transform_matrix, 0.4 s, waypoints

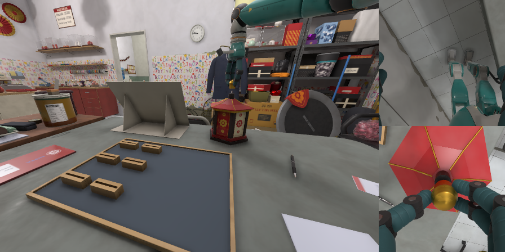R 440 -622 262, 1 0 -100, 77 -64 1, 21, tips 0 -19 145, 12 20 147, -12 20 146. L 426 236 332, 0 0 -100, 0 -100 0, 126, tips 0 75 145, 12 -74 147, -12 -74 147. Base. Head -46 20. Camera 168 -67 271, 66 -67 -34, -72 -70 0
right matrix: 0.637 0.771 0.012 0.440 0.771 -0.637 -0.005 -0.622 0.004 0.012 -1.000 0.262; gripper: 0.021; thumb: 0.000 -0.019 0.145; index: 0.012 0.020 0.147; middle: -0.012 0.020 0.146
left matrix: 1.000 0.000 0.001 0.426 0.000 -1.000 -0.002 0.236 0.001 0.002 -1.000 0.332; gripper: 0.126; thumb: 0.000 0.075 0.145; index: 0.012 -0.074 0.147; middle: -0.012 -0.074 0.147
base: 0.000 0.000 0.000
head: -0.799 0.347

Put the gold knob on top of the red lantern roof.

right matrix: 0.637 0.771 0.023 0.440 0.771 -0.637 -0.004 -0.622 0.012 0.021 -1.000 0.246; gripper: 0.007; thumb: 0.000 -0.006 0.141; index: 0.012 0.009 0.143; middle: -0.012 0.010 0.143
left matrix: 1.000 0.000 0.000 0.426 0.000 -1.000 0.000 0.236 0.000 0.000 -1.000 0.333
head: -0.794 0.360
